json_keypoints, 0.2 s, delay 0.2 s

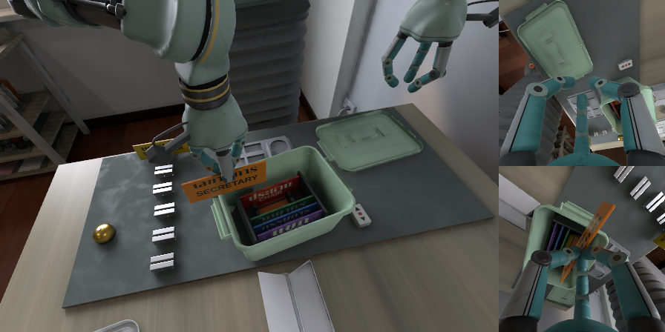R 585 -172 224, 0 0 -100, -100 -6 0, 0, tips 0 -11 145, 6 4 143, -5 4 143. L 495 222 261, 0 0 -100, 99 12 0, 23, tips 0 20 146, 17 -10 146, -17 -10 146. Base. Camera 863 -173 554, -64 10 -76, 24 97 -7
{"right": {"points": [584.9, -171.8, 343.8, 595.0, -171.1, 223.8, 575.1, -172.2, 223.8], "thumb": [0.0, -10.7, 144.7], "index": [5.7, 3.8, 143.3], "middle": [-5.1, 3.8, 143.3]}, "left": {"points": [494.9, 221.6, 380.8, 516.8, 224.2, 260.9, 473.6, 219.2, 260.7], "thumb": [0.0, 19.6, 146.4], "index": [17.3, -9.5, 146.3], "middle": [-17.2, -9.8, 146.4]}, "base": [0.0, 0.0, 0.000]}

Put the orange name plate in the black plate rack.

{"right": {"points": [561.9, -81.6, 318.6, 571.8, -79.4, 198.6, 551.3, -81.8, 198.6], "thumb": [0.0, 2.3, 136.7], "index": [-9.3, -5.2, 132.3], "middle": [9.9, -6.2, 132.3]}, "left": {"points": [494.6, 222.3, 380.6, 516.6, 225.0, 260.7, 473.4, 220.0, 260.6], "thumb": [0.0, 19.5, 145.6], "index": [17.2, -9.6, 146.3], "middle": [-17.2, -10.0, 146.4]}, "base": [-0.1, 0.0, 0.000]}
